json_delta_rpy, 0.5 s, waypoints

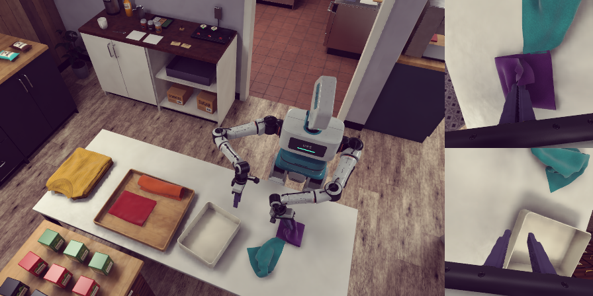R 503 -282 177, 26 0 -97, 97 -1 26, 38. L 478 38 54, 0 45 -89, 0 -89 -45, 3. Base. Camera 1346 -31 1721, -59 -24 -77, -37 93 -1

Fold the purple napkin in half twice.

{"right": {"position": {"x": 0.5, "y": -0.3, "z": 0.1}, "rotation": {"roll": 0.1, "pitch": 0.7, "yaw": 0.1}}, "left": {"position": {"x": 0.2, "y": -20.5, "z": -22.5}, "rotation": {"roll": 2.8, "pitch": 0.1, "yaw": -0.3}, "grip": 0.00}, "base": {"forward": -0.2, "left": 0.0, "turn_left": 0.0}}
